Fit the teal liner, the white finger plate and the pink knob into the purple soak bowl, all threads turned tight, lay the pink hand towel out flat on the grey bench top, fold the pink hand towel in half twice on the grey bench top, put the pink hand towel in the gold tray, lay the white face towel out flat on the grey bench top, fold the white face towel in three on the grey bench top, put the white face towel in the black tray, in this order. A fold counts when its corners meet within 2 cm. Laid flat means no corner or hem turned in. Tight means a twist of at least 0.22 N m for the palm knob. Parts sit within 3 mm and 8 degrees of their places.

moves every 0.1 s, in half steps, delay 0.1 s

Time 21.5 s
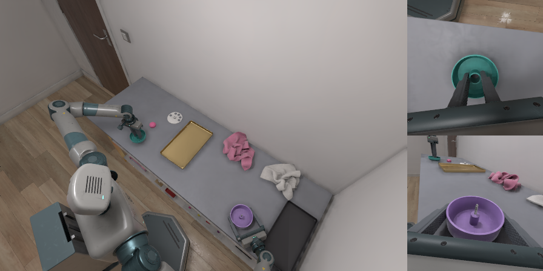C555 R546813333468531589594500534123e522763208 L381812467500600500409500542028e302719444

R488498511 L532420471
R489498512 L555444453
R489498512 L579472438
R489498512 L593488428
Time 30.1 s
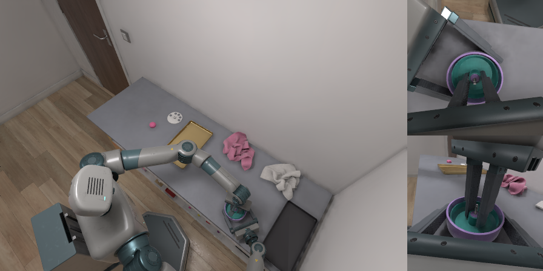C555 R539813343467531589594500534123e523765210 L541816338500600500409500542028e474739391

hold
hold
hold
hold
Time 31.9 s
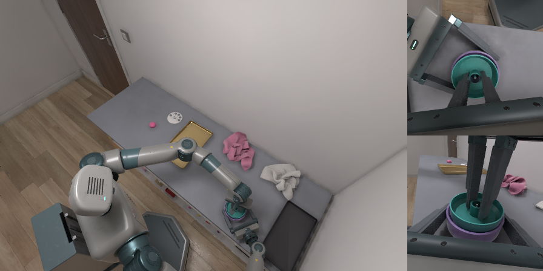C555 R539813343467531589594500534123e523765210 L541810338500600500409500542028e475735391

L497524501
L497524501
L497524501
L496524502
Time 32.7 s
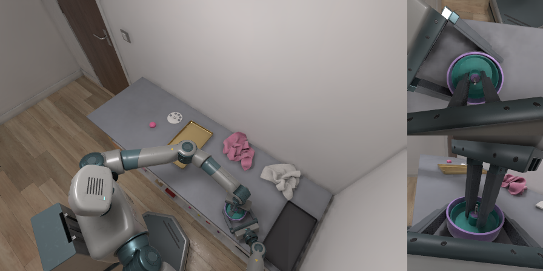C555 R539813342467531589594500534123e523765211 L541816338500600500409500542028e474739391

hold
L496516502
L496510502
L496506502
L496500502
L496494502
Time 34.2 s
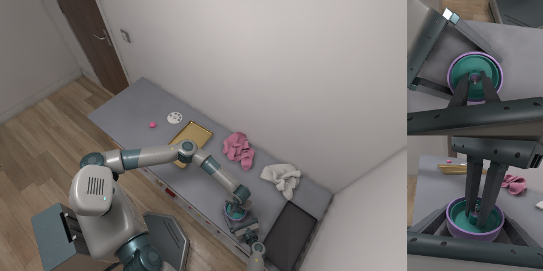C555 R539813343467531589594500534123e523765210 L541815338500600500409500542028e474738391

L497506501
L499504502
hold
hold
L497502501500500500516
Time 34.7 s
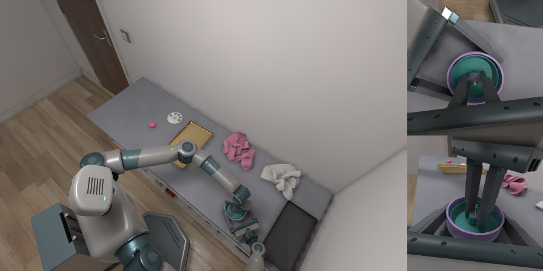C555 R539813343467531589594500534123e523765210 L541816338500600500409500542028e474738391

hold
hold
hold
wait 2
L497474501
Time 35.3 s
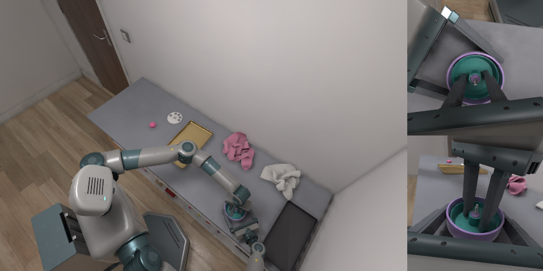C555 R539813343467531589594500534123e523765210 L541817338500600500409500542044e474739390

L497448501
L495414504
L490400510
L481410528
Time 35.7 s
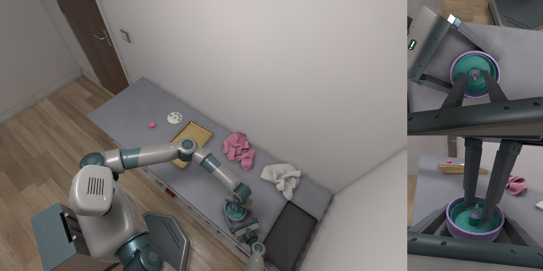C555 R539813343467531589594500534123e523765210 L541805338500600500409500542044e475732393

L469434549
L454464577
L444482595
L437494605e449508606
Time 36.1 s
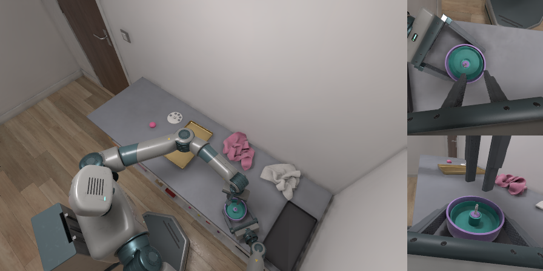C555 R539813343467531589594500534123e523765210 L534797349501600500409501542044e470727406

L436498606
L436500606
L436502606
L438500608
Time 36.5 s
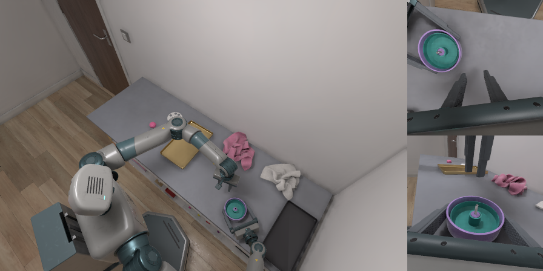C555 R539813343467531589594500534123e523765211 L523797368501600500409501542044e459728425

L438500608
L436500609
L434500610
L435500611
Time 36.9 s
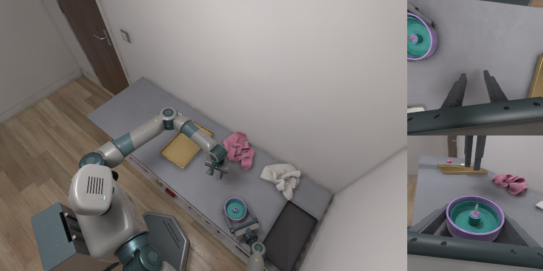C555 R539813343467531589594500534123e523765211 L513797387501600500409501542044e446728440

L437502612
L439504613
L437506612
L437504612
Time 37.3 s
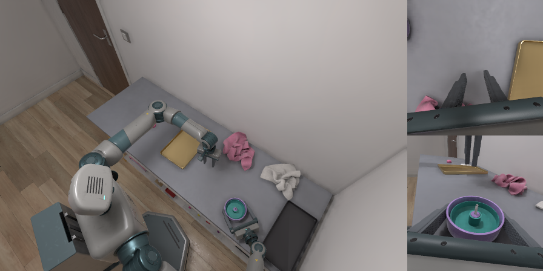C555 R539813343467531589594500534123e523765210 L502798407501600500409501542044e430728453

L436504609
L438502608
L436502606
L438500608
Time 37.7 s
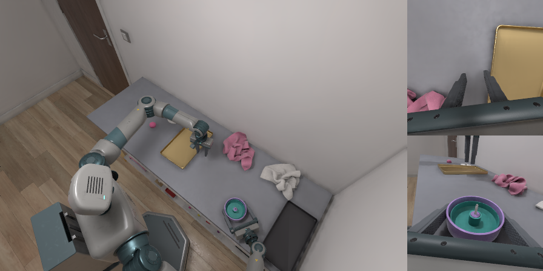C555 R539813343467531589594500534123e523765210 L492799426501600500409501542044e414728461

L436500609
L436502609
L435502608
L436502609
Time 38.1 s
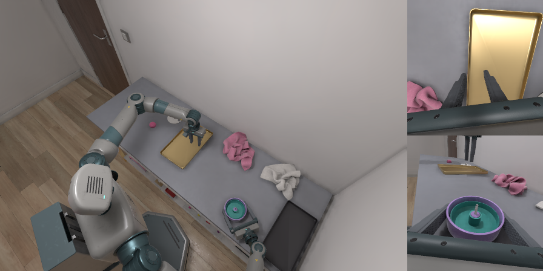C555 R539813343467531589594500534123e523765210 L481799445500600500409500542044e398728466

L437500612
L435502611e430492513
L432502609
L432502606
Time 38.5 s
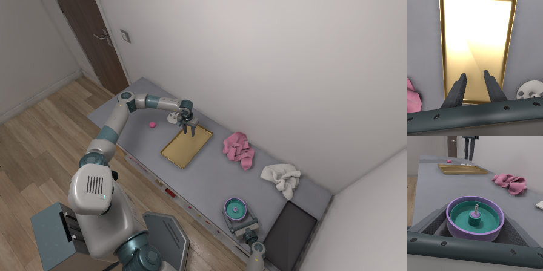C555 R538813343467531589594500534123e523765210 L470800465500600500409500542044e385727469

L434502605
L436500606
L437500605
L439498606
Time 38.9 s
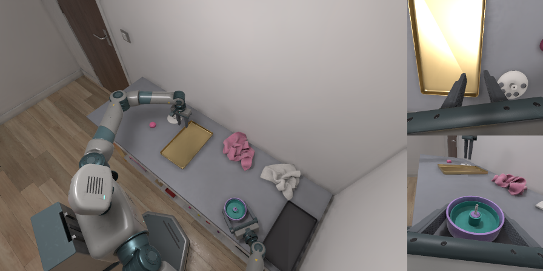C555 R538813343467531589594500534123e523765210 L459800483500600499409501542044e375727470

L438500608
L439500609
L441504603
L450514582
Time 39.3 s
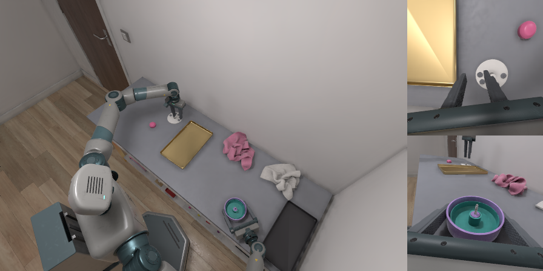C555 R538813343467531589594500534123e523765210 L449801502500600499409501542044e370727470

L461528560
L473538535e503508499
L483538517
L493526507
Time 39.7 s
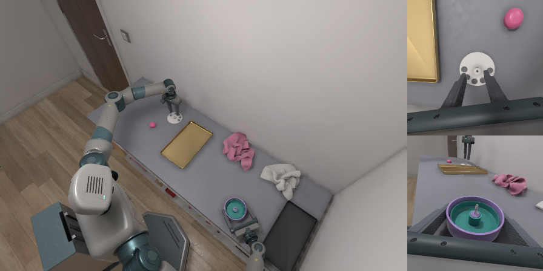C555 R538813343467531589594500534123e523765210 L443807511500600499409500542044e369729469

L497512501
hold
hold
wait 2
L499498497
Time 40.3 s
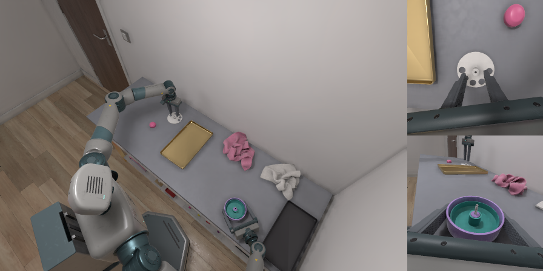C555 R538813343467531589594500534123e523765211 L443809511500600500409500542044e369729469

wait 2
L499510497500500500496
L498524499500500500493
L496536499
L496538499500500500497
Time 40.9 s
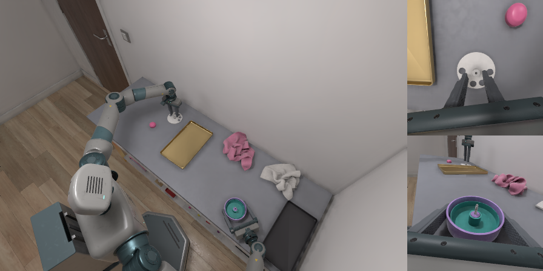C555 R538813343467531589594500534123e523765211 L443812511500600500409500542037e370731469

L496536499
L497534498
L497524498
hold
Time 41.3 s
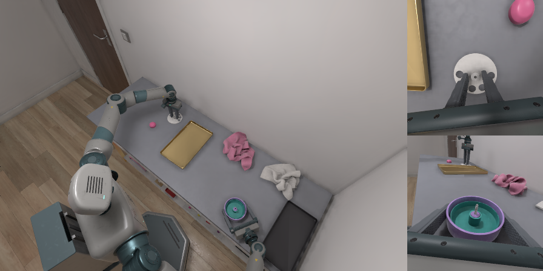C555 R538813343467531589594500534123e523765211 L443818511500600500409500542034e370733469

hold
hold
L498502499500500500476
hold
hold
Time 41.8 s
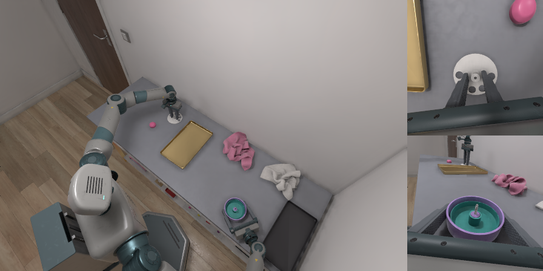C555 R538813343467531589594500534123e523765211 L443818511500600500409500542021e370733469

hold
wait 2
L497478498
L497452498
L502420494
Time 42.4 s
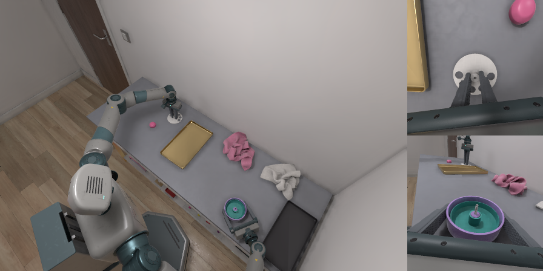C555 R538813343467531589594500534123e523765211 L442816511500600500409500542020e369732469

L510408482
L525424454
L542454425
L556478402
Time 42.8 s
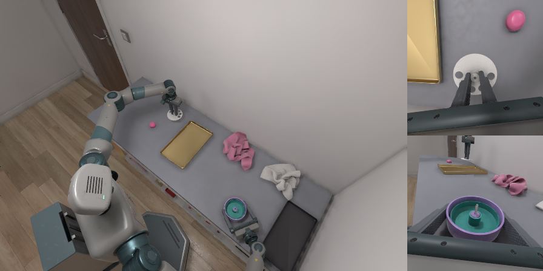C555 R538813343467531589594500534123e523765210 L446803505500600500409500542020e369728469

L561490391
L561494387e536496501
L563494385
L563492385
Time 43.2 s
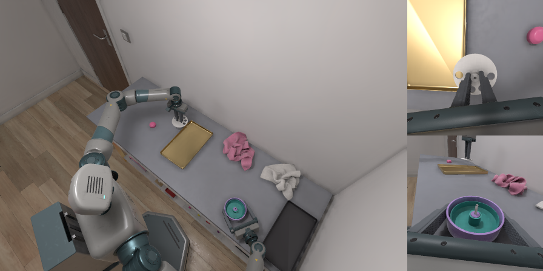C555 R538813343467531589594500534123e523765210 L457802485500600501409500542020e374727470

L563490385
L561492384
L561492384
L560492386
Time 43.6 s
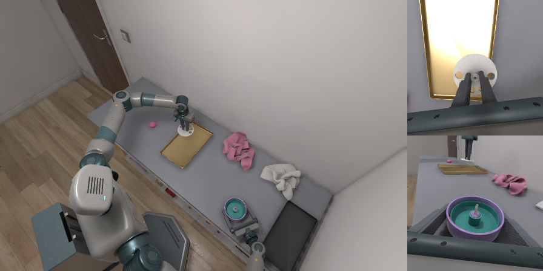C555 R538813343467531589594500534123e523765210 L469801466500600501409500542020e384728469

L560492388
L560494388
L559494390e587500480
L560494388
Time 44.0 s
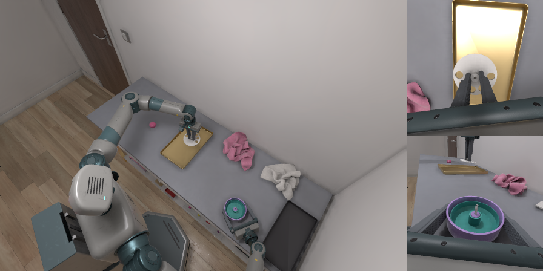C555 R539813343467531589594500534123e523765210 L480800446500600500409500542020e397728467

L562494390
L562498390
L561496391
L559494390
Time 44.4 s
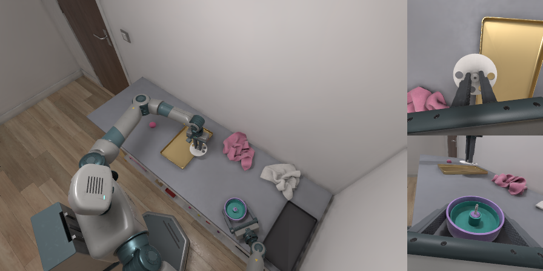C555 R539813343467531589594500534123e523765211 L491799427500600500409499542020e413729461

L559492387
L560494386
L561496384e597498441
L561498387
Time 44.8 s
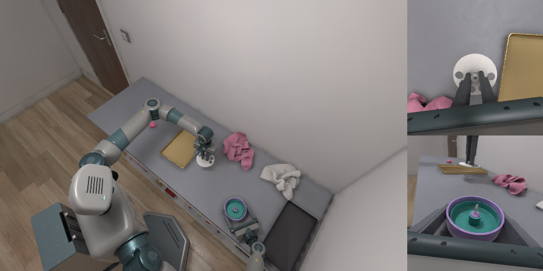C555 R539813343467531589594500534123e523765210 L502799407499600500409499542020e430729452

L560496388
L560496388
L560494388
L561494387
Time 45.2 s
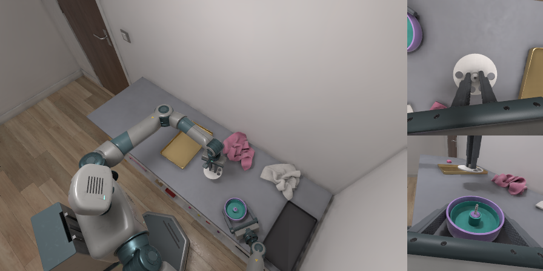C555 R539813343467531589594500534123e523765211 L513799387499600500409499542020e447729439

L560492386
L559492387
L559494390
L559496390
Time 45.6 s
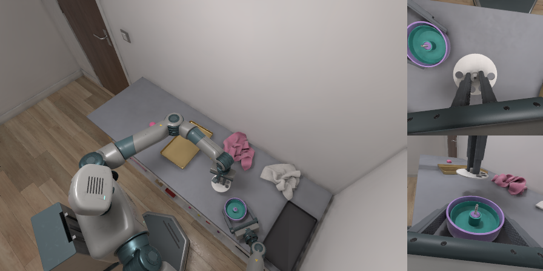C555 R539813343467531589594500534123e523765211 L524798367499600500409499542020e460729423

L560496388
L560494388
L557494393
L549502408
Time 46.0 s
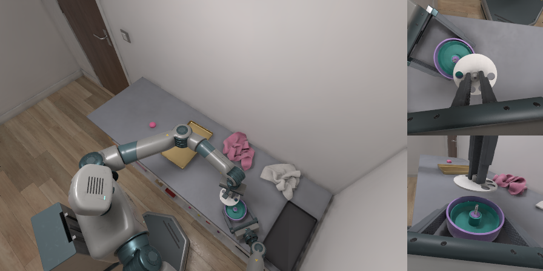C555 R539813343467531589594500534123e523765211 L535797348499600500409499542020e471728403

L538512427
L524524455
L510530478
L503524492
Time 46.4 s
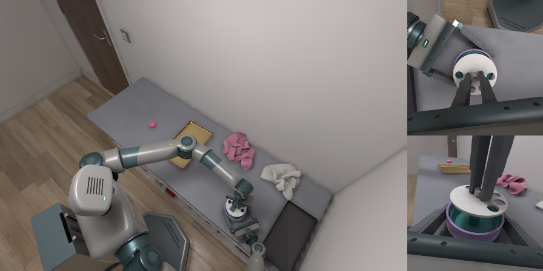C555 R539813342467531589594500534123e523765211 L541801338499600500409499542020e475730392

hold
hold
hold
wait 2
L495498504
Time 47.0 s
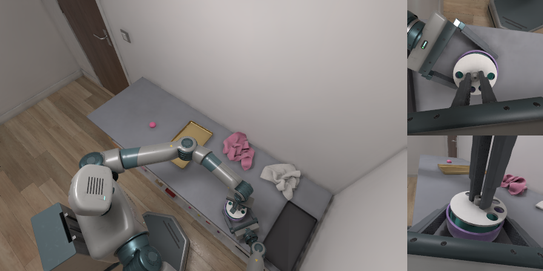C555 R539813343467531589594500534123e523765211 L541803337500600500409500542020e475731391

L493498503
hold
hold
hold
hold
